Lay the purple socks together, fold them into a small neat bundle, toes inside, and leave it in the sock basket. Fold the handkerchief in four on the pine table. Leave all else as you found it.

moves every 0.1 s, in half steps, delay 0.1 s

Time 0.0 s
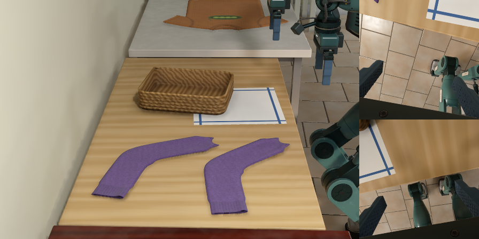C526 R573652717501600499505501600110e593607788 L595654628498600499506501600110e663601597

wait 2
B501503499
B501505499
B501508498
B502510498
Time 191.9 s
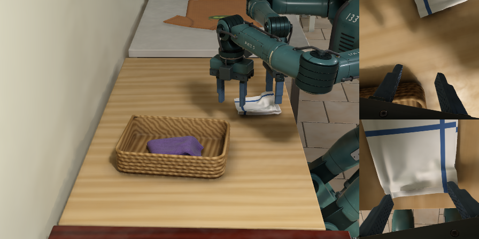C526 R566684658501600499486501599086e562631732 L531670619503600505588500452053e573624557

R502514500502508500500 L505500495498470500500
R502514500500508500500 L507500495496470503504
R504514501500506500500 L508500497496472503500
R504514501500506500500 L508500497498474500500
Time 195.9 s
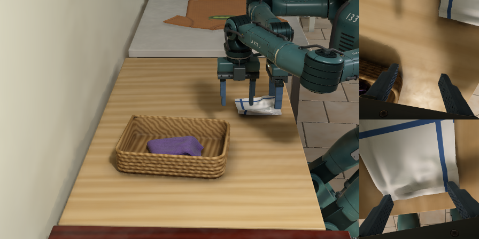C526 R567686658501600499496501600086e562633732 L535670617499600502600501498065e575622555

R499470504500502500500
R498466514
R498464525500502500500
R496462535502502500500
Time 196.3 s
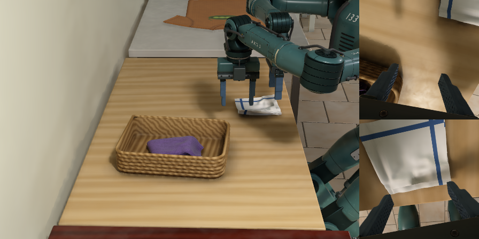C526 R567679660502600499497501600086e562629734 L535670617499600502600501498065e575622555

R495462543502504500500
R495466552500504500500
R494468556
R495472556500502498500
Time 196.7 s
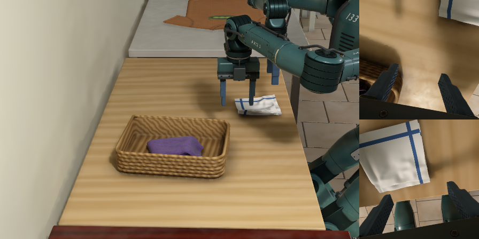C526 R566671670501600499499501600086e565626742 L535670617499600502600501498065e576622555

R497476553
R497478553502504500500
R495480556
R496482560500504500500
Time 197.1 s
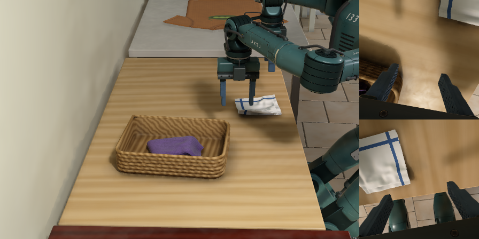C526 R565666682502600499501501600086e569624754 L535670617499600502600501498065e576622555

R497484562
R495484564500504500500
R495486564
R497488562502502500500e539496548
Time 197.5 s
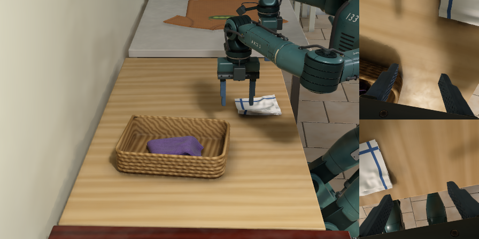C526 R564662696502600498504502600086e576624766 L535670617499600502600501498065e576622555

R499492555502502500500e540486544
R499496543e536478534
R498498533500502500500
R498498521
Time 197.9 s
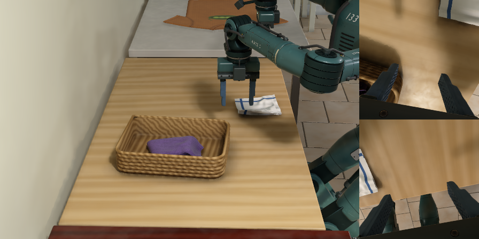C526 R564661707502600499505501600086e585621775 L535670617499600502600501498065e576622555

R500498512
R499500506
hold
hold
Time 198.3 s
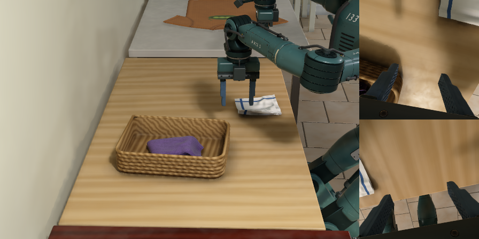C526 R563660709502600499505501600086e587621778 L535670617499600502600501498065e575622555

hold
L502500502
L505500505500498500503
L508500513
L511502518500500500491
L515504526500498500500
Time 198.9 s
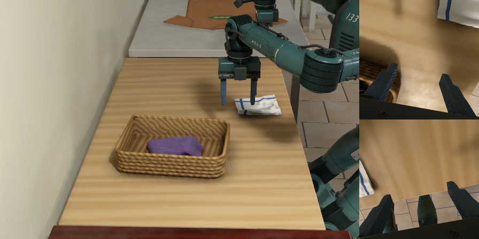C526 R563660709502600499505501600086e587621778 L535670619499600502600501499068e575622555

L518506533500498500488
L521506537500498500500
L523508537500496500496
L521510537
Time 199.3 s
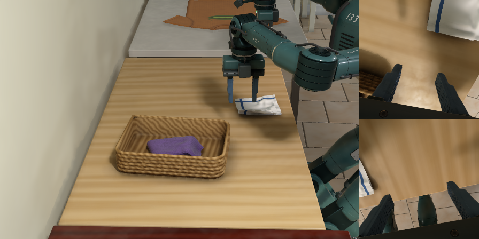C526 R563660709502600499505501600086e587621778 L539671625499600502600501500054e572622559

L520514535500496500496
L518514531
L517514529500498500500
L515516528502498500500
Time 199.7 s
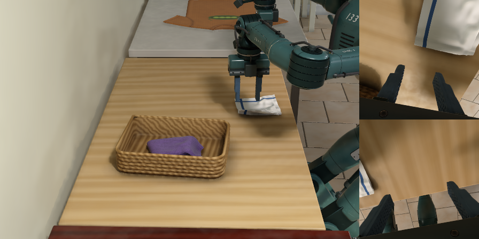C526 R563660709502600499505501600086e587621778 L544674633499600501600501503046e569623563

L513518526502498500500
L510520525e489502518
L510524525500500500503e489502518
L510526523
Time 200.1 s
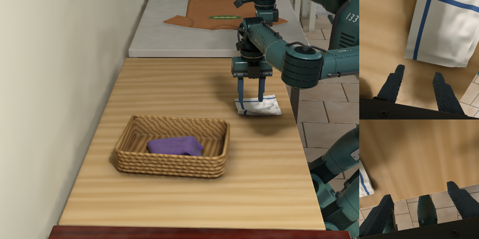C526 R563660709502600499505501600086e587621778 L546678639499600502600501504046e567624567

L509526517
L504524511500500500495
L501522504
L500520500
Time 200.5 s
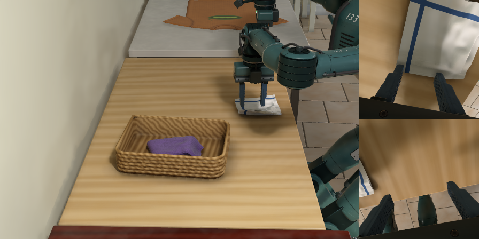C526 R563660709502600499505501600086e587621778 L548683643499600502600501504049e565626570

L499518496
L499516496
L499514496
L501510496
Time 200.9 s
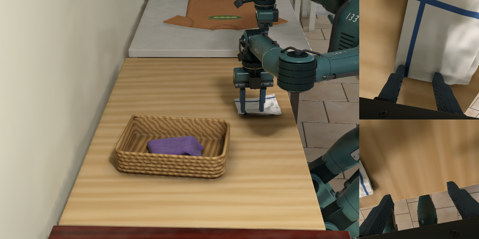C526 R563660709502600499505501600086e587621778 L548687642499600502600501504044e565628570

L501506496
L499504496
hold
hold
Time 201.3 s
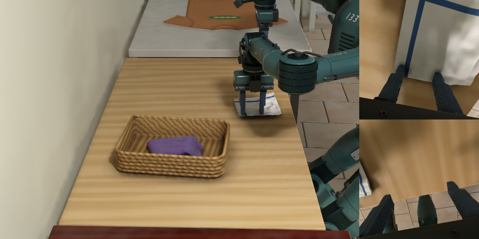C526 R563660709502600499505501600086e587621778 L548689641499600502600501504044e565629569

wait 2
L500504500
L500508500
L500510500
L500510500
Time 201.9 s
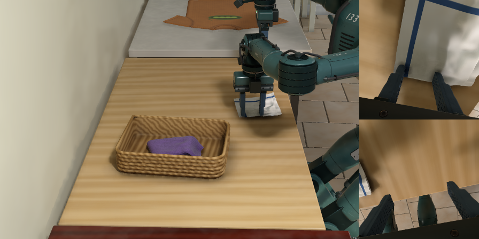C526 R563660709502600499505501600086e587621778 L548690641499600502600501504044e565630569

L500508500
L500510500
R500500500
hold
hold
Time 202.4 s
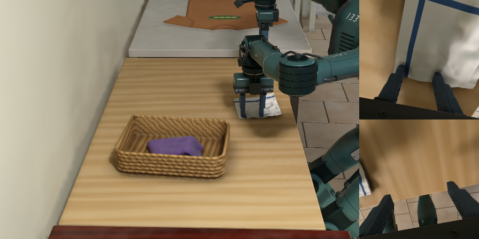C526 R564660709502600499505501600086e587621778 L548691641499600502600501504044e565630569

hold
L500508498
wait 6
L500502500
L500504500
L500500500
L500492500
L500482500
L500474500
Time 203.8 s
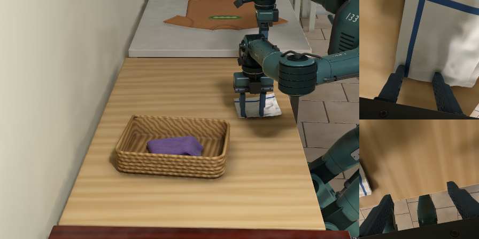C526 R563660709502600499505501600086e587621778 L548690641499600502600501504044e565630569

L500470498
L500468498
L499466494500502500500
L494464491500504500503
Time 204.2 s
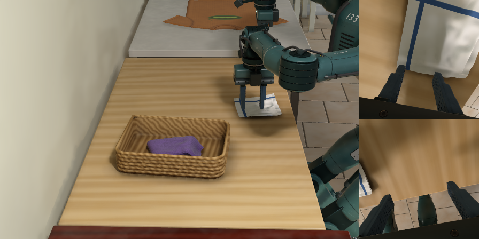C526 R563660709502600499505501600086e587621778 L548683641499600502600501504044e565627568

L488460476500504500500
L481458461498504500494
L475460450500506500500
L472464442500506500495
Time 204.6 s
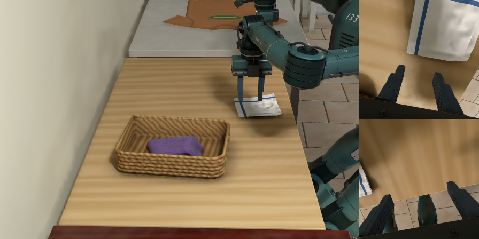C526 R563660709502600499505501600086e587621778 L545674635499600502600501500042e568624565

L471474438500504500500e528486465
L471482440500504500500
L472490442500506500500
L476498441498506500500
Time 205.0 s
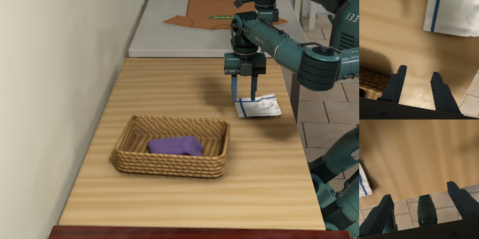C526 R563660709502600499505501600086e587621778 L539669621499600502600501496040e574622557

L476500441498506502500
L476500443500506502500
L476500441500506500500
L477502439500506500500
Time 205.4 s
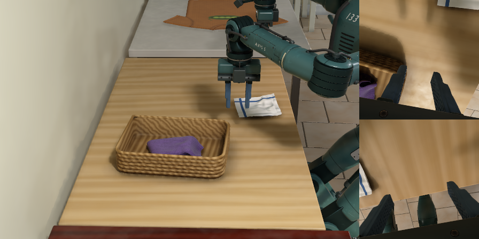C526 R563660709502600499505501600086e587621778 L533669609498600502600502492040e580623551

L477502437498506502500
L477502435498506502500
L477504435500506500500
L477504435500506500500e520502484
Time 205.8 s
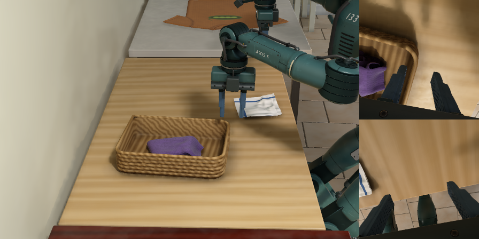C526 R563660709502600499505501600086e587621778 L528669595498600502599502487040e585625546

L478504441e518498487
L481504449500504502500e511498492
L485504460
L489504471498502502500
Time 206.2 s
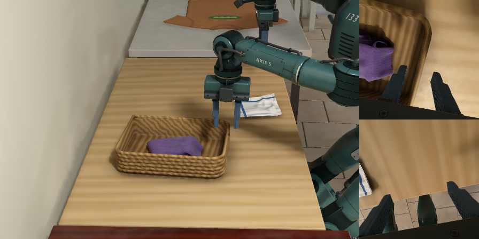C526 R563660709502600499505501600086e587621778 L524670582498600503599503483040e588625543

L493502483498502500500
L496502489
hold
hold
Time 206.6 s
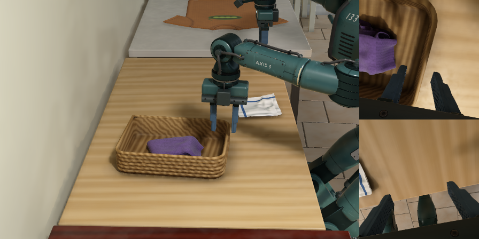C526 R563660709502600499505501600086e587621778 L523670579498600502598503482040e589625543

hold
L500502500
L500506500
L500514500
L500520500
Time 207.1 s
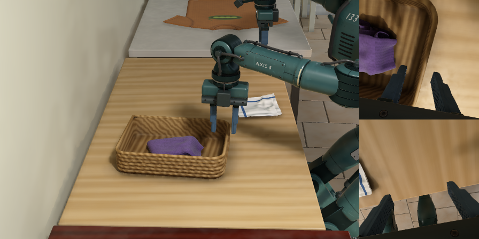C526 R563660709502600499505501600086e587621778 L523671579498600502598503482040e589626542

L500522500
L500522500
L500524500
L498524500502500498500
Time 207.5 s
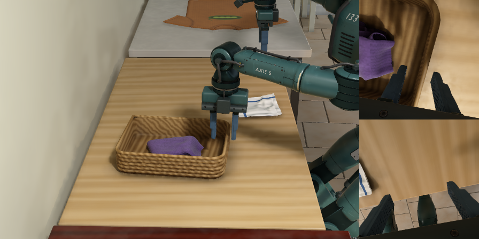C526 R563660709502600499505501600086e587621778 L523676579498600502598503482040e589627542

L498524500
L500524502
L500524502
L500520500
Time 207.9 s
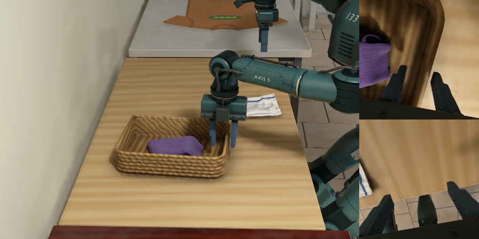C526 R563660709502600499505501600086e587621778 L522682579499600503598502482040e589629542

L500516500
L500510500
hold
hold
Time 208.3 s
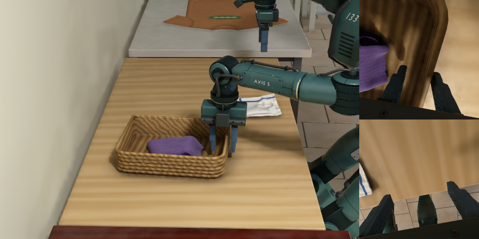C526 R563660709502600499505501600086e587621778 L522685579499600503598502482040e589630542

hold
L500500500500500498492
hold
hold
hold
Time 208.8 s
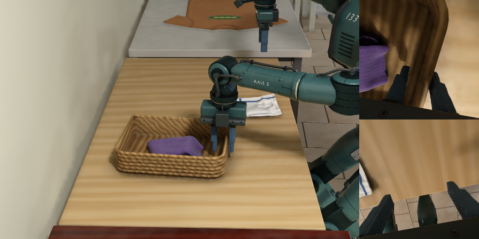C526 R563660709502600499505501600086e587621778 L522685579500600502598501482032e589630543

L500500500500500502492
hold
L500500500500500500500
hold
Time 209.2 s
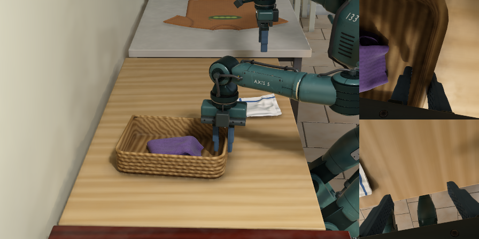C526 R563660709502600499505501600086e587621778 L522685579499600503598502482024e589630542

L500500500500500500492
hold
hold
hold
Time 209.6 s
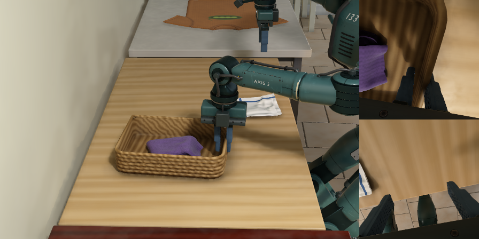C526 R563660709502600499505501600086e587621778 L522685579499600502598502482016e589630542

L500500500500500500493
hold
hold
hold
L500500500500500500492
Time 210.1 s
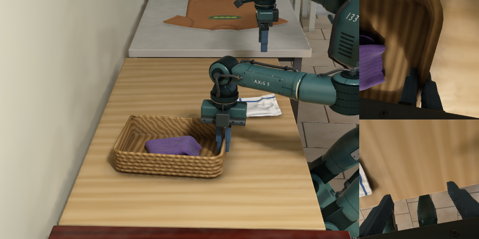C526 R563660709502600499505501600086e587621778 L522685579499600502598502482008e589630542

hold
hold
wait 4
L498496500
L498492500
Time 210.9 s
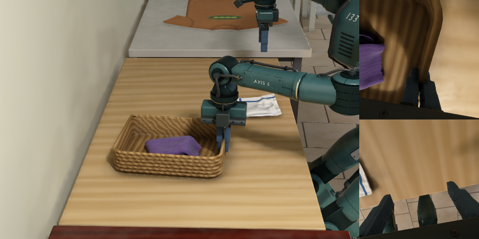C526 R563660709502600499505501600086e587621778 L523685579499600502598501482005e589630542

L500486500
L500482502
L500482500
L498480500
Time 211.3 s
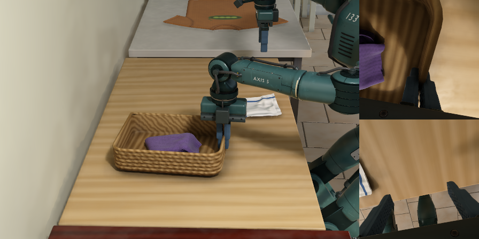C526 R563660709502600499505501600086e587621778 L523682579500600502598501482005e589630543

L498480500
L500482500
L500484500
L500482500501500504500
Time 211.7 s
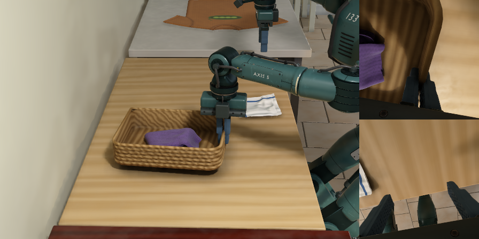C526 R563660709502600499505501600086e587621778 L523678579500600502598501482005e589629543

L498482502
L500484500
L500486500
L500488500
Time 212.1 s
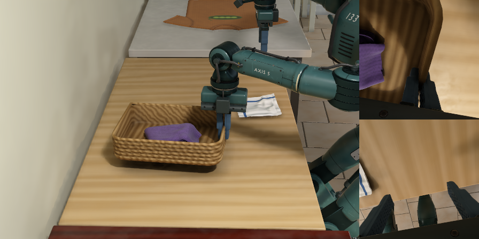C526 R563660709502600499505501600086e587621778 L523675579499600502598501482005e589628543

hold
L498496500
hold
hold
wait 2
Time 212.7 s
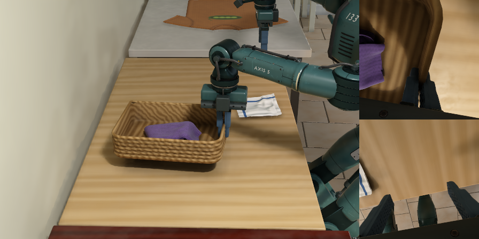C526 R563660709502600499505501600086e587621778 L523674579499600502598501482005e589627543

L500498502
L501498506
L499500508e496494503
L500500510e496494503
L500498512e496496503
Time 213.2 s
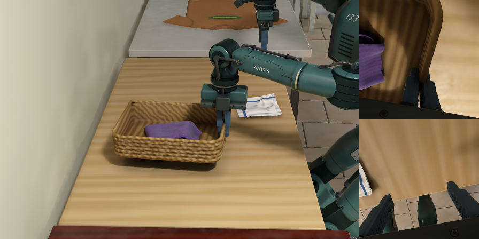C526 R563660709502600499505501600086e587621778 L523674580499600502598501482005e588627543

L501498518
L501498520
L502498524
L501498528
